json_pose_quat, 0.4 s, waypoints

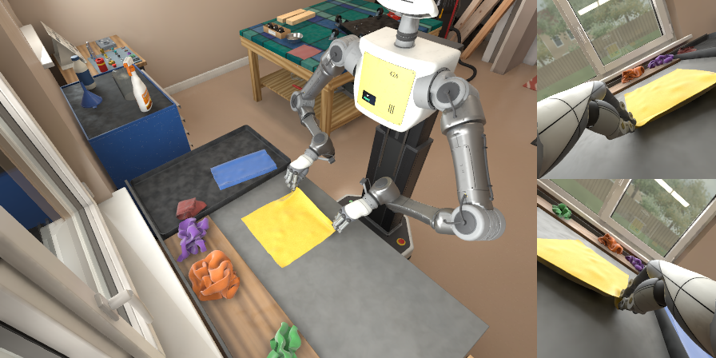R 443 -125 39, 42 4 -91, 91 1 42, 0, tips 18 47 135, 25 55 136, 7 54 135, -11 51 131. L 442 140 38, 42 -21 -89, -91 0 -43, 0, tips 17 -44 135, 25 -52 135, 7 -52 136, -11 -52 131. Base. Camera 1025 611 1061, -37 -59 -72, -81 58 -7
{"right": {"position": [0.443, -0.125, 0.039], "rotation": [0.138, 0.684, 0.696, 0.166], "gripper": 0.000, "thumb": [0.018, 0.047, 0.135], "index": [0.025, 0.055, 0.136], "middle": [0.007, 0.054, 0.135], "ring": [-0.011, 0.051, 0.131]}, "left": {"position": [0.442, 0.140, 0.038], "rotation": [0.082, -0.671, 0.702, -0.225], "gripper": 0.000, "thumb": [0.017, -0.044, 0.135], "index": [0.025, -0.052, 0.135], "middle": [0.007, -0.052, 0.136], "ring": [-0.011, -0.052, 0.131]}, "base": [0.000, 0.000, 0.000]}

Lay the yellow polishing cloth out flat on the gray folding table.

{"right": {"position": [0.437, -0.127, 0.034], "rotation": [0.150, 0.685, 0.693, 0.168], "thumb": [0.021, 0.070, 0.126], "index": [0.022, 0.041, 0.130], "middle": [0.006, 0.048, 0.132], "ring": [-0.011, 0.052, 0.131]}, "left": {"position": [0.435, 0.141, 0.031], "rotation": [0.092, -0.672, 0.699, -0.227], "thumb": [0.020, -0.066, 0.126], "index": [0.021, -0.040, 0.130], "middle": [0.006, -0.045, 0.132]}}
